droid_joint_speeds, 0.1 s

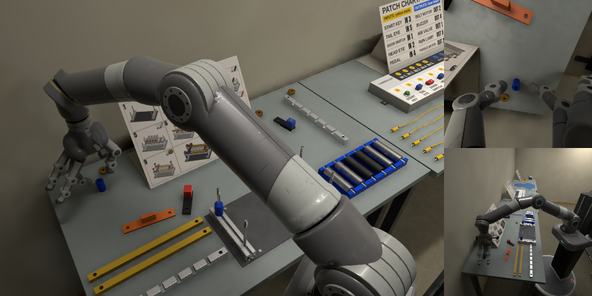R joints 9 56 12 58 -34 79 -95, 775 -40 901, -1 0 -100, 26 96 0, 43, tips 0 -34 176, 30 122 160, 0 32 178, -30 124 157. Torso joints 730. Base. Camera 86 347 1635, 41 -61 -67, -84 -55 -1

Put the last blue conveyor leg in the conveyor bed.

[-0.05, 0.31, -0.04, -0.48, -0.06, 0.19, -0.13, 0.72, 0.000, 0.000, 0.000, 0.000, 0.000, 0.000, 0.000, 0.000, 0.000, 0.000, 0.000, 0.000, 0.000, 0.000, 0.000, 0.00]
